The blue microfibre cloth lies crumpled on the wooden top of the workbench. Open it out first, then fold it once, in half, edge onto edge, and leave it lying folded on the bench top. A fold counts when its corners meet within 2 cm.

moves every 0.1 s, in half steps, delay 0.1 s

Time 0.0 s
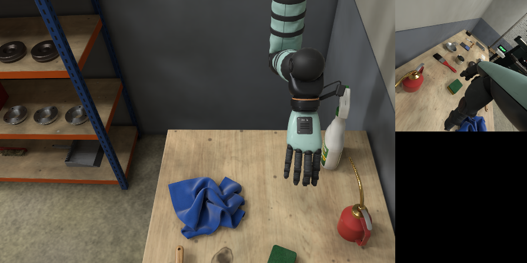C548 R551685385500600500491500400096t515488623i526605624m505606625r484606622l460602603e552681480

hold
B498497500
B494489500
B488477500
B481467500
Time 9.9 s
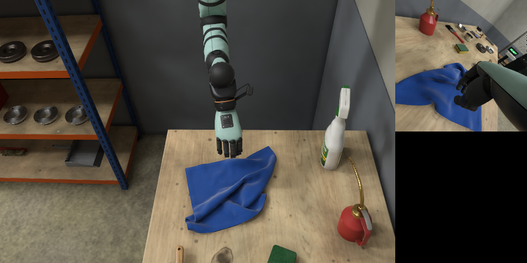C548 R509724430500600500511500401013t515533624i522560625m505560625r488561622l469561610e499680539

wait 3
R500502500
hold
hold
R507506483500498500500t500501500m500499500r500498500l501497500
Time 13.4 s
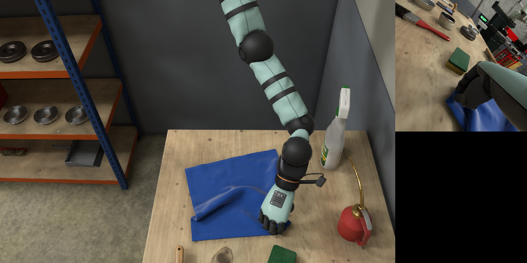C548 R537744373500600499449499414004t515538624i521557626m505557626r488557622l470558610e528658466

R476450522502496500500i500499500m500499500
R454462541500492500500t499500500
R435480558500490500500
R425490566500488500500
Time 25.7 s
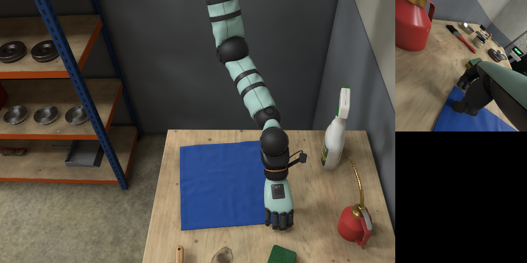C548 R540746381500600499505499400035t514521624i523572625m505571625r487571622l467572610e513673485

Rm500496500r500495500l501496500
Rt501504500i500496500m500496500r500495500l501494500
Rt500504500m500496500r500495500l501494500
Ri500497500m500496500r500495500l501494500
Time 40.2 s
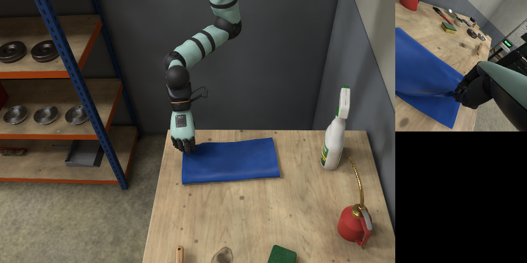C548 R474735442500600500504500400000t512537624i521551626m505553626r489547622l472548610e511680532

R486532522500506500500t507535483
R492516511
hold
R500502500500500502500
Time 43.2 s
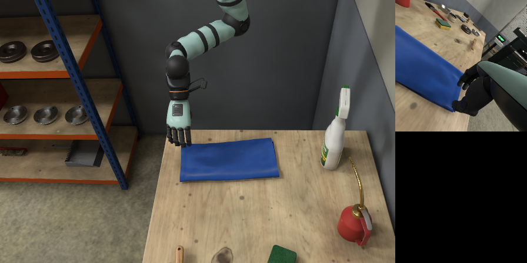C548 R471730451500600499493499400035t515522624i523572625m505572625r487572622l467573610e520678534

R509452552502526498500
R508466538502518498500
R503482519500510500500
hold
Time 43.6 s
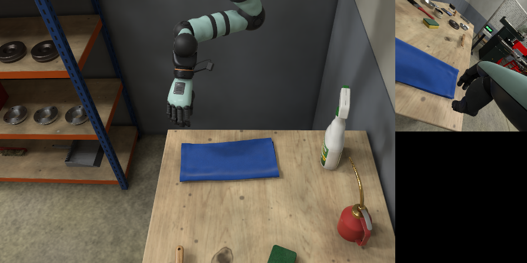C548 R473719462500600499475499403035t515522624i523572625m505572625r487572622l467573610e533674535

hold
hold
hold
hold
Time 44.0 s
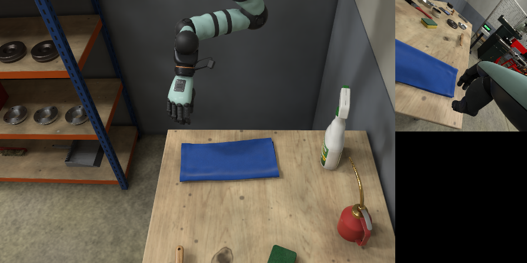C548 R474718463500600499474499403035t515522624i523572625m505572625r487572622l467573610e534674535

hold
hold
hold
hold
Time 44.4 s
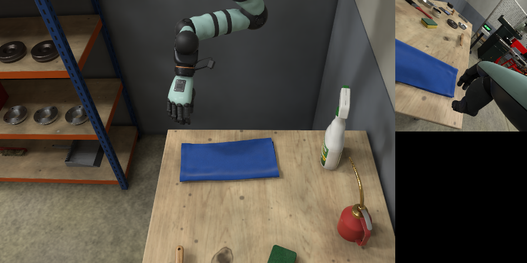C548 R474718463500600499474499403035t515522624i523572625m505572625r487572622l467573610e534674535

hold
hold
hold
hold
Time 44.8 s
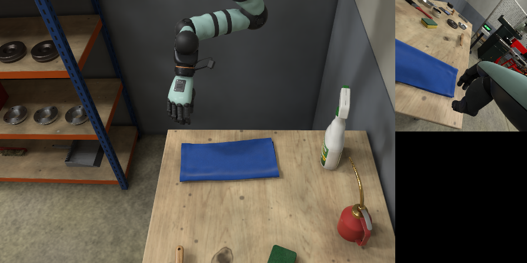C548 R474718463500600499474499403035t515522624i523572625m505572625r487572622l467573610e534674535

done
